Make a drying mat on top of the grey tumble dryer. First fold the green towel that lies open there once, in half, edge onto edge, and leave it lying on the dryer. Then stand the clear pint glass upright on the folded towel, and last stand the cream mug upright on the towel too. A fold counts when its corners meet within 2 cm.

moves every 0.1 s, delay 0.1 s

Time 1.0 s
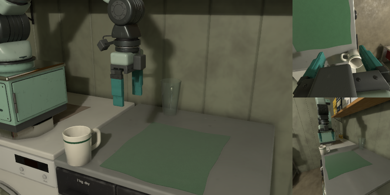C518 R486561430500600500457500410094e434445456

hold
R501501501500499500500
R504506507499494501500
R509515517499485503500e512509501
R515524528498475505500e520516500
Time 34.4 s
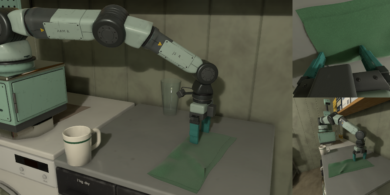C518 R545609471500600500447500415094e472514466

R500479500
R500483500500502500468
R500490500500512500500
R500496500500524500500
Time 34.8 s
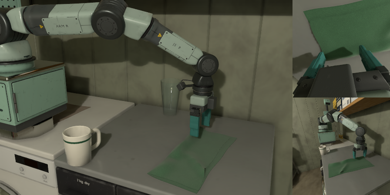C518 R545602471500600500447500415094e472508465

R499500500500537500500
R500500500500547500500
R500500500500551500500
R500500501500553500500e501498505
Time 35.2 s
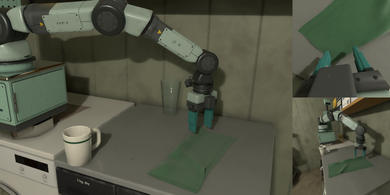C518 R545601471500600500412500452062e472506467

R500500500500552500500
R500500500500549500500
R500500500500542500500
R500500500500530499500
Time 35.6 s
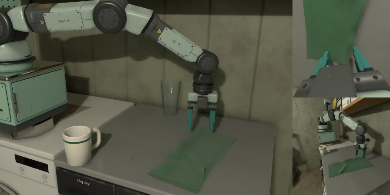C518 R545601471500600500404500527062e473505470

R503500503502517498500
R506501509505505497500
R509502513507501495500
R510502517509500493500
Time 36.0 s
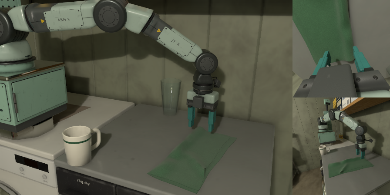C518 R546601473502600503415500553062e473505471

R511502517510499493500
R511501517509499494500
R508501513507500495500
R506500509505500496500
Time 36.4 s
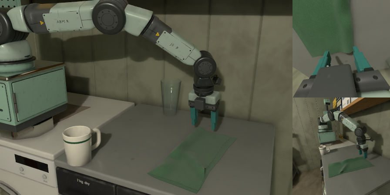C518 R551602480511598517415501553062e472506468

R503500504503500498500
hold
hold
hold
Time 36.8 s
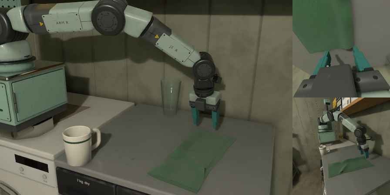C518 R552602482515597521415501553062e472506467

R500507500
R500513500
R500514500
R501511500
R500509500
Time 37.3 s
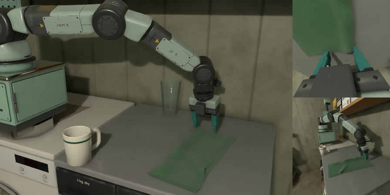C518 R552606482515597521415501553062e472510467

R500507500
R501504499
R502502499500500500505
R502502498
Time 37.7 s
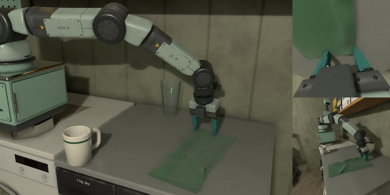C518 R553609482515597521415501553062e473513467

R503502498500500500510
R503502498
R502502499500500500505
R502502498
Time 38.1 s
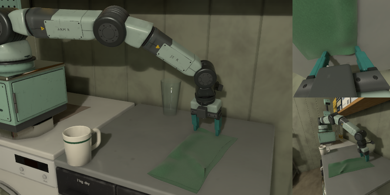C518 R554609482515597522415501553072e473515468

R502502498500500500506
hold
hold
hold
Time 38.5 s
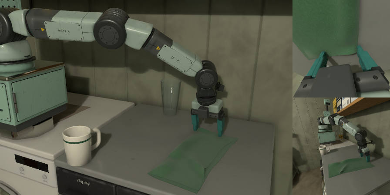C518 R555609481515597522415501553082e473516468

hold
R500491500501498499500
R500480501503497499500
R499471503504496498500
R495469506505495498512
R490466511507495498500e492466481
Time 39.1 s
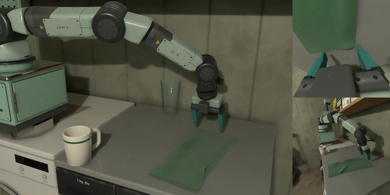C518 R554602482515595525413501550082e472510466

R483467517508494498500e489464479
R477464522508492497500e486459480
R473461526508491497500e483459481
R472461527509492498500
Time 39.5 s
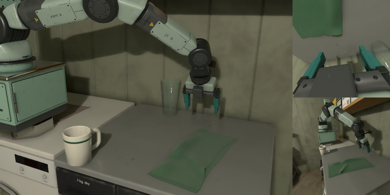C518 R548587488516592537409499541094e467493457

R472463528510492497500
R471467531510491497500
R470471535510491497500
R470480537509492497500
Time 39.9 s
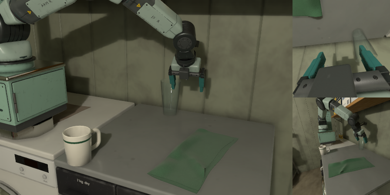C518 R535571501515585551404499529094e460479450

R471488536508493498500
R477494531506494499500
R485498522504496499500
R493500511503498499500
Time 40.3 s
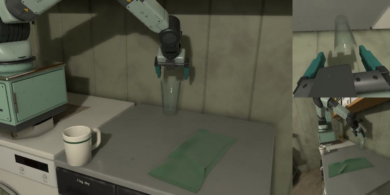C518 R523565516512578561402500519094e456474447

hold
hold
R502506505
R504513511
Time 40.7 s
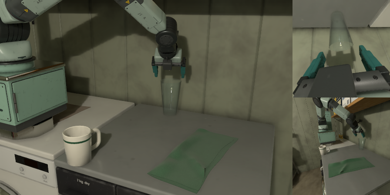C518 R521565518511576563402500517094e456475446

R504519516
R504521518e512517509
R504523518
R504522518
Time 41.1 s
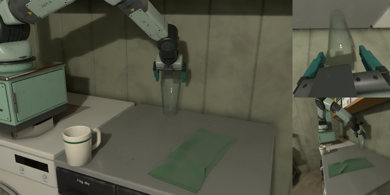C518 R523572524511576564402500517094e460481450

R503519516
R502516513
R501512511
R501510508
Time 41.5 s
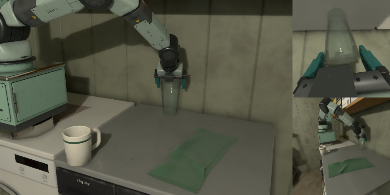C518 R524580531511576564402500517094e465487455

R501506504
hold
hold
R500500500500500500460
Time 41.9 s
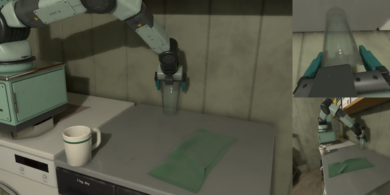C518 R524583534511576563402500518094e466489457

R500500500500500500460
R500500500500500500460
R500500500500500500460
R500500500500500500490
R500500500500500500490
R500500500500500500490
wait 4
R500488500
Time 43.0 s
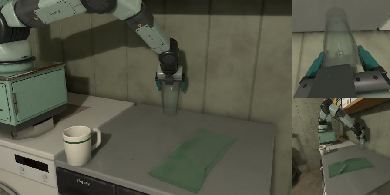C518 R524583534511576563402500518087e466489457

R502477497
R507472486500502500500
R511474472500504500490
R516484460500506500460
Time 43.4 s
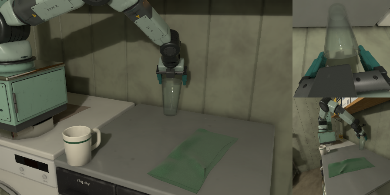C518 R526574530513576563402500520089e464484456

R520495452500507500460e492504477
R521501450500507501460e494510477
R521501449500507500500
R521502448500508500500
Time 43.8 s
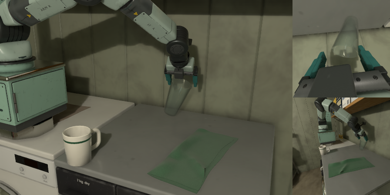C518 R535571509519577562404500529089e460484447

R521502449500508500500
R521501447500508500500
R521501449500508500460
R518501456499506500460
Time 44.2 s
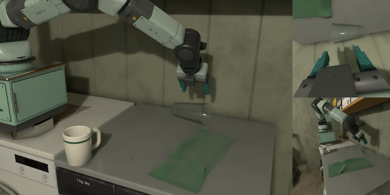C518 R544572487526576559408500540063e458488440

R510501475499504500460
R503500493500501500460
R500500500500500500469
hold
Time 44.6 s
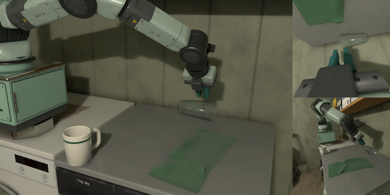C518 R548572478528577558410500544009e458492438

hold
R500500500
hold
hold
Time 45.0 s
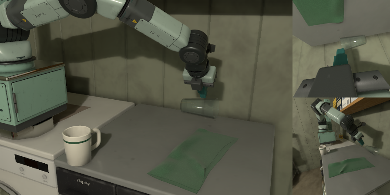C518 R548572478528577558410500544000e458492438

R499501503499498500500
R498503508498494499500
R497505514496490498500e504507504
R496508519494486497500e505510504
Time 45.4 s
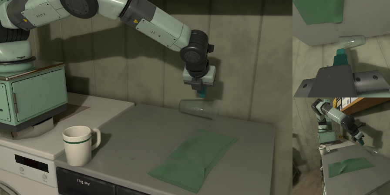C518 R547573480526578557408502539000e459492439

R495509522493483496500e507511507
R495510524491480495500e508511510
R496512525489478493500e509513511
R497512525488476492500e510515513
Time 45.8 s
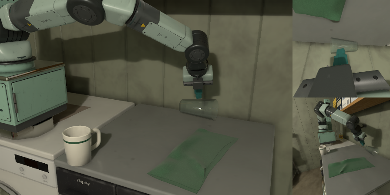C518 R545577490516583553401511512000e462496442

R499512523488475492500e510516514
R501512522487475491500e510517515
R504511520485476490500e509517516
R507509516485478490500e509516516
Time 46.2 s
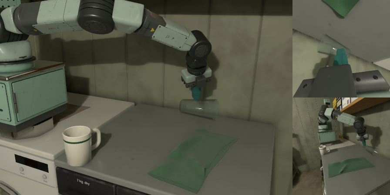C518 R545582500510590542407523473000e466503448

R510508514485478489500e508517516
R512506511485481489500e507516515
R513504509486483490500e506515515
R514503506487485490500e505514514
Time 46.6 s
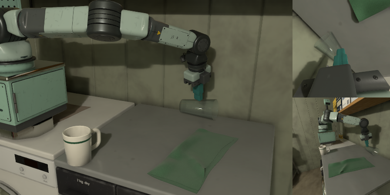C518 R549585506515596524424527440000e469511454

R514502504487488491500e504513513
R514500503488490492500e504511512
R512499503490492493500e503509510
R510499501493494494500e502508507
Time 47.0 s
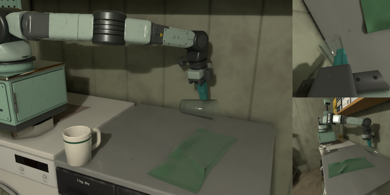C518 R555586507524597511440523424000e471516460

R507499501495496496500e501505505
R504499500496498498500e501503503
R502500500
hold
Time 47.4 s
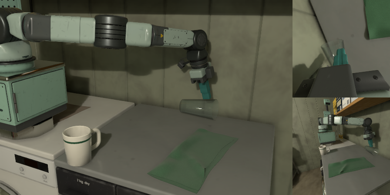C518 R558585508528596505445520419000e472519463

hold
hold
hold
hold
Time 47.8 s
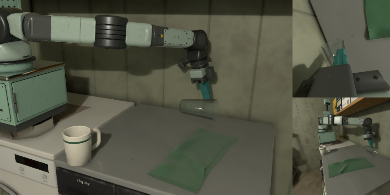C518 R558585508528596505445520419000e472519463

hold
R500500500500500499540
R500503502500500499540
R501506503500500500540
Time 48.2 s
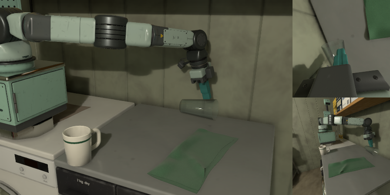C518 R558586508529596505445521419000e472519463

R501507504500500500540
R501507503500500500540
R501508503500500500540
R501509503500500500540
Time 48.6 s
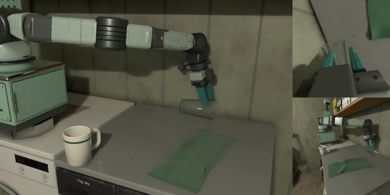C518 R558589509529596505445521419049e472520465

R501511502500500500538
R500512501
R500510500
R500507499
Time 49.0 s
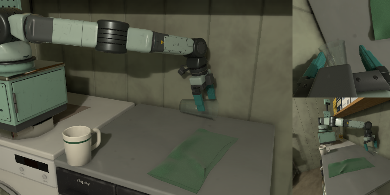C518 R559593510529596505445521419094e472523466

R498506496
R495505492
R493504489
R492504486
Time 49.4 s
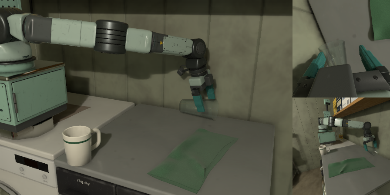C518 R558593509530595507446523419094e472523464

R491504484e496502486
R490504483
R491505484
R491505485
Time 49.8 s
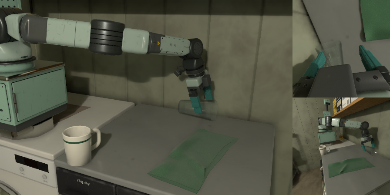C518 R554592503530595507446523419094e470522456

R492505488
R493504491
R495503494
R496503496
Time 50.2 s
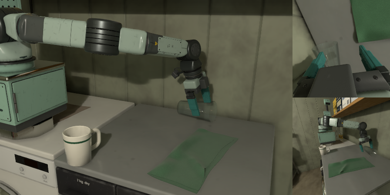C518 R551593499529595506445522419094e468521451

R498500497
R499497499
R502489503497501500500
R505484508495502498500e505490512
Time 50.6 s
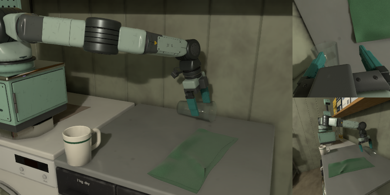C518 R551592498529596505445521419094e467520450

R509486516492502497500e509492523
R512492523491502497500
R512496524492503497500
R510497520494503497500
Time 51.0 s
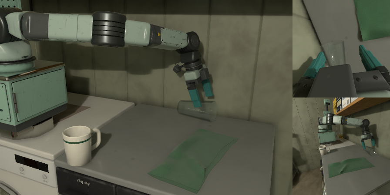C518 R555587506533594494443514419094e471517459

R505499511
hold
hold
R500500500
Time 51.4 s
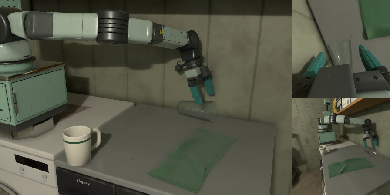C518 R557587510534593489442512420094e473516467

hold
R501501500
R504506501500499500500
R506511502
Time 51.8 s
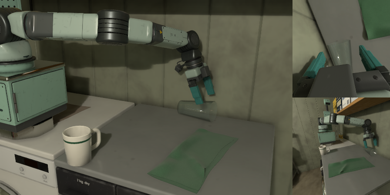C518 R557587510535593489442512420094e473516468

R507513501
R507511501
R504507501500499500500
R502503500
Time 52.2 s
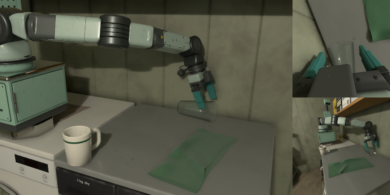C518 R560592510534593490443512419094e473520472

hold
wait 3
R500499501
hold
hold
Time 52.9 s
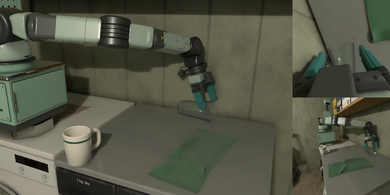C518 R560592510535593490443512419094e473520472

hold
R503507499
R506515498
R507519498
R507520498
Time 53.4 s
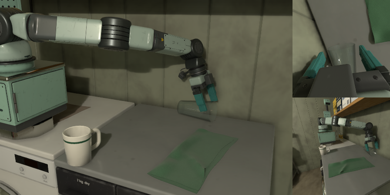C518 R561595510534593490443512419094e473522474

R506517498
R505514498
R504511498
R503510499
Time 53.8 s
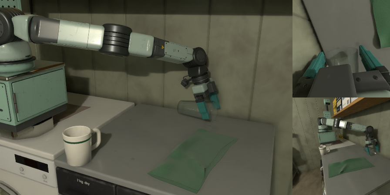C518 R564602509534593490443512419094e473527480

R502506499
R501502500
hold
R500500500500500500494
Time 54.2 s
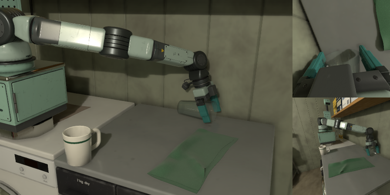C518 R565605509535593490443512419094e473529482

hold
hold
R500500500500500500494
R500500500500500500494
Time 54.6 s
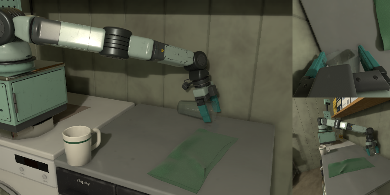C518 R565605509535593490443512419087e473530482

hold
hold
R500500500500500500494
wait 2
R497489500499500501500e500497495
R494479500499500502500
R493471500499500503500
R492469500499500504500
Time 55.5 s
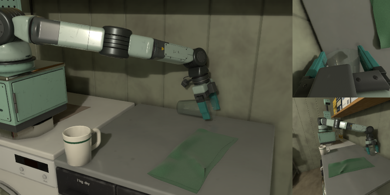C518 R564601509534594489443511418087e473528479

R491467501499500504500
R491469500499500504500
R491469500499500504500
R491469500499500504504
